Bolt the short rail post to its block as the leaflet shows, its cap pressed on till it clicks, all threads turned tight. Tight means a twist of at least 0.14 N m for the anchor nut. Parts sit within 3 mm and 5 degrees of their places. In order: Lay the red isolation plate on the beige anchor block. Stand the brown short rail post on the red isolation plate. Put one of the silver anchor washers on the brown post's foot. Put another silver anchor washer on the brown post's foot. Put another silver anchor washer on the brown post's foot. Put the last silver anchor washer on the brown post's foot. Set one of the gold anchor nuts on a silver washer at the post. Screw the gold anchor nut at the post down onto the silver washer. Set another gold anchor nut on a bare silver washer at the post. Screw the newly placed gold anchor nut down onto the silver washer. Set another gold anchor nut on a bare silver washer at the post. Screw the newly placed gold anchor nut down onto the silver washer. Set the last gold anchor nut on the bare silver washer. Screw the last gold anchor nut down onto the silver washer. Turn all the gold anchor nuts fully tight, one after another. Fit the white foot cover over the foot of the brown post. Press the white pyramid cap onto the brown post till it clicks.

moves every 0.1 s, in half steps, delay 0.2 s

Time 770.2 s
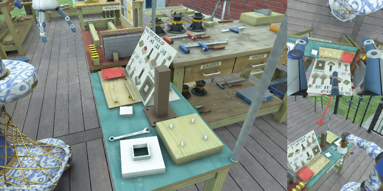C535 R401560452501600500504500600142t500418647i571541647m429541647e321481447

hold
E498509
E494529
E489548
E488553
E491539
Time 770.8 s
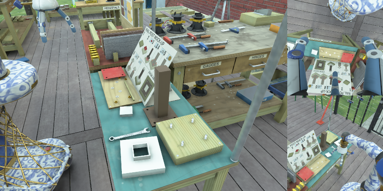C535 R401560452501600500504500600142t500418647i571541647m429541647e321481447

hold
hold
hold
hold
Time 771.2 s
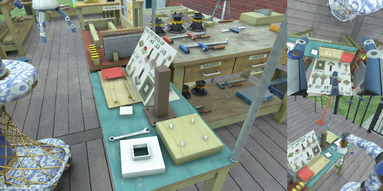C535 R401560452501600500504500600142t500418647i571541647m429541647e321481447

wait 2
R500498500
R500488500e500488500
R500472500e500470500
R500458500e500458500
R500452500e500456500
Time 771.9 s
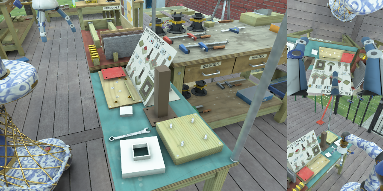C535 R401559452501600500504500600142t500418647i571541647m429541647e321480447

R500456500e500458500
R500468500e502464500
hold
hold
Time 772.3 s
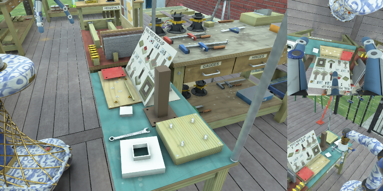C535 R401549452501600500504500600142t500418647i571541647m429541647e321471447

hold
hold
hold
B502498501
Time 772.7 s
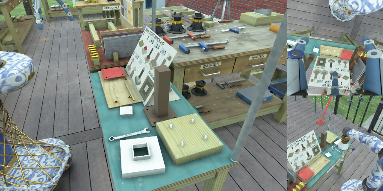C535 R401548452501600500504500600142t500418647i571541647m429541647e321469447

B506494504
B512489507
B518483511
B523477514
B529472518
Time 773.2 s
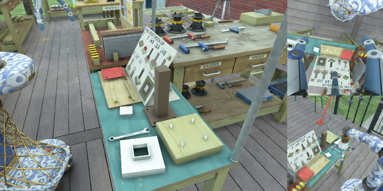C535 R403548451501600500503500600142t500418647i571541647m429541647e323469445

B534467521
B538464524
B542460526
B545458527
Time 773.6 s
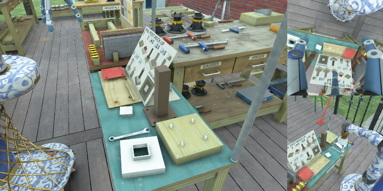C535 R414548444501600500498500600142t500418647i571541647m429541647e335469435

B547456528
B549454530
B550453530
B550453530
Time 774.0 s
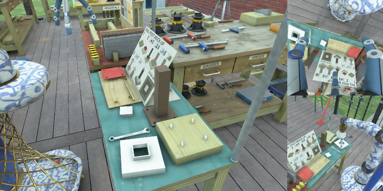C535 R432548435501600500490500600142t500418647i571541647m429541647e354469419

B550454530
B547456529
B545457528
B541460526
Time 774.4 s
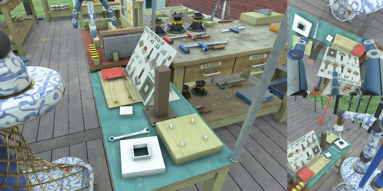C535 R454548426501600500481500598142t500418647i571541647m429541647e377469404

B538464523
B534468520
B529473517
B524477515
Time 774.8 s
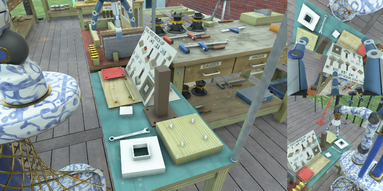C535 R473548421501600500474500597142t500418647i571541647m429541647e398469393

B518482511
B512488508
B506494504
hold
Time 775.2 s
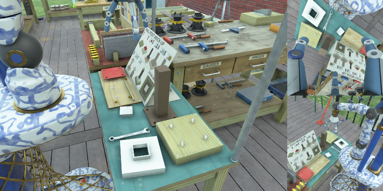C535 R485548418501600500469500595142t500418647i571541647m429541647e412469386

hold
hold
hold
Rt500499500
